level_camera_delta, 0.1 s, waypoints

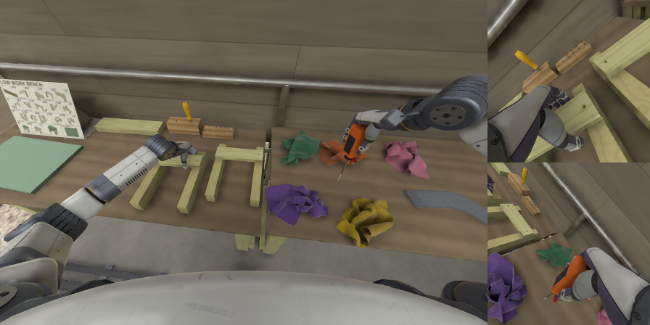R 334 356 352, 0 100 0, -25 0 97, 38, tips 12 16 128, 21 69 129, 2 68 125, -10 42 58, -22 41 53. L -258 603 486, 0 100 0, -9 0 -100, 78, tips 15 0 124, 21 -93 125, 4 -93 125, -12 -94 122, -27 -91 108. Base. Head 0 52. Camera 684, 0 79 62, 100 0 0

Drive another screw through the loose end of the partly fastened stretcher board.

R499499500500499501485t501521498i500493499m501485494r500500500l500500500 L500504500500501500499t500500500i500500500m500499500r500500500l499497498 B500501500 E499500
